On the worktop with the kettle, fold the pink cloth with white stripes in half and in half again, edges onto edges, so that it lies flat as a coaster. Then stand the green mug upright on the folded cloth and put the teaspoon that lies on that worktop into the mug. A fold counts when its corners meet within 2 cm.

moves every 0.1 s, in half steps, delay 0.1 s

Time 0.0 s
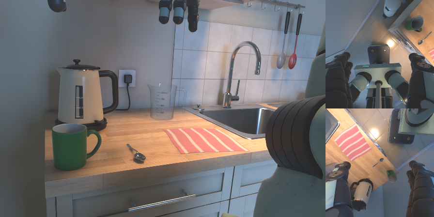C513 R510479401500600500465500406152t500408677i515590678m485590678e589435368 L451481325500600500535500594152t500592677i515409678m485409678e487430245

hold
R511508504500506500500t500504500i500497500m500497500
R523522512500512500500t500507500i500493500m500493500
R537540524500522500500t500510500i500490500m500490500
R549554532500530500500t500510500i500490500m500490500
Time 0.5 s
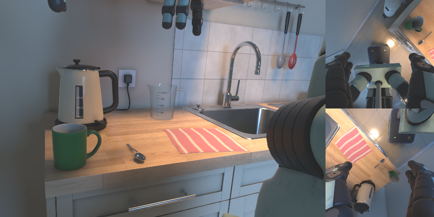C513 R514482403500600500459500409149t500414677i515585679m485585679e591435368 L451481325500600500535500594152t500592677i515409678m485409678e488430245

R558562537500534500500t500509500i500490500m500490500
R562564539500534500500t500507500i500489500m500489500
R564564540500536500500t500506499i500490499m500490499
R562566539501538502500t500506499i500490499m500490499
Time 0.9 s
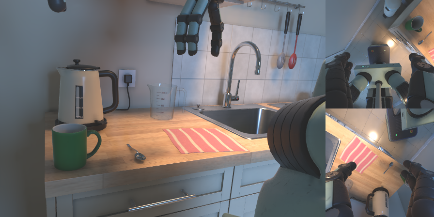C513 R526495411500600500438500421124t500425677i515572679m485572679e600438366 L451481325500600500535500594152t500592677i515409678m485409678e487430246

R564566537501538502500t500506500i500490500m500490500e540518492
R564566537502536499500t500507500i500489500m500489500e533516493
R560564538502536499500t500508500i500488500m500488500
R556566534500536500500t500509500i500488500m500488500
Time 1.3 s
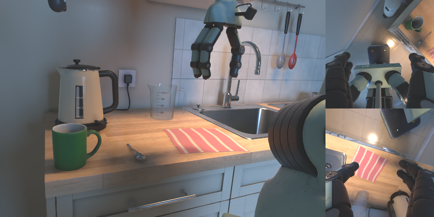C513 R539510419500600500419500441104t500432677i515559678m485559678e608442364 L451481325500600500535500594152t500592677i515409678m485409678e487430246

R554568532500532500500t500509500i500488500m500488500
R554572532502528499500t500509500i500489500m500489500
R552578532503524500500t500509500i500488500m500488500e515512503
R549584529503520500500t500509500i500488500m500488500e515514508
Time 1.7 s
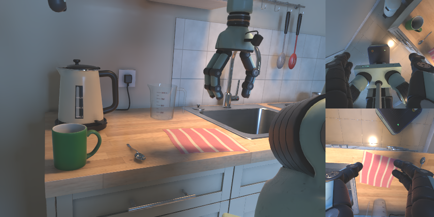C513 R550525426500600499408500461079t500443677i515545678m485545678e611443363 L451481325500600500535500594152t500592677i515409678m485409678e487430245

R545584527503516500500t500509500i500488500m500488500e508510512
R539580524502516499500t500510500i500488500m500488500e502508514
R530564519502514499500t500511500i500489500m500489500e502506514
R522546513501510502500t500511500i500495500m500495500e501506510
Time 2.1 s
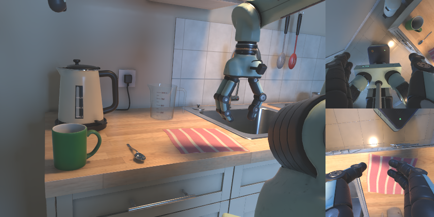C513 R560542432500600499404500474054t500455677i515531678m485531678e612445365 L451481325500600500535500594152t500592677i515409678m485409678e488430245

R513528509t500512500i500496500m500496500e501502504
Rt500512500e501502502
R500500500502500499500t500501500
Rt500506498i500493498m500493498
